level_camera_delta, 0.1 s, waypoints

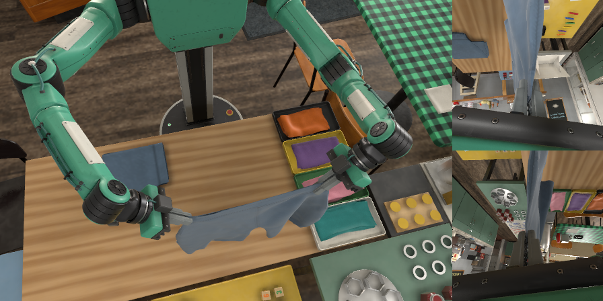R -73 759 156, 70 71 -2, -24 25 94, 3. L 263 759 236, -60 72 -34, 23 -25 -94, 3. Base. Camera 1293, 3 91 41, 100 -3 0

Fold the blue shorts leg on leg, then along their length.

R497498502500500500498 L501498502500499500497 B501500500
